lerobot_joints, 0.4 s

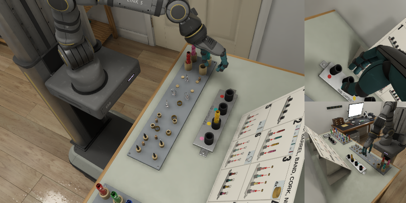R joints 24 10 48 101 -28 40 34, 515 142 1000, 0 0 -100, 100 6 0, 27, tips 13 20 104, 20 59 106, 6 59 105. Torso joints 471. Base. Camera 731 -416 1636, -39 45 -80, 84 53 -12
{"j1.pos": 24.5, "j2.pos": 9.6, "j3.pos": 47.9, "j4.pos": 100.7, "j5.pos": -28.0, "j6.pos": 39.8, "j7.pos": 33.9, "grip.pos": 33, "thumb_x.pos": 12.6, "thumb_y.pos": 19.6, "thumb_z.pos": 104.3, "index_x.pos": 19.7, "index_y.pos": 58.8, "index_z.pos": 105.6, "middle_x.pos": 5.6, "middle_y.pos": 58.9, "middle_z.pos": 104.9, "t1.pos": 471.0, "forward.pos": 0.0, "left.pos": 0.0, "turn_left.pos": 0.0}

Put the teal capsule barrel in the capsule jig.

{"j1.pos": 10.6, "j2.pos": 8.2, "j3.pos": 50.3, "j4.pos": 103.7, "j5.pos": -38.2, "j6.pos": 45.2, "j7.pos": 55.6, "grip.pos": 33, "thumb_x.pos": 12.8, "thumb_y.pos": 18.9, "thumb_z.pos": 104.3, "index_x.pos": 19.5, "index_y.pos": 59.3, "index_z.pos": 105.6, "middle_x.pos": 5.6, "middle_y.pos": 58.8, "middle_z.pos": 104.9, "t1.pos": 471.0, "forward.pos": 0.1, "left.pos": 0.0, "turn_left.pos": 0.0}
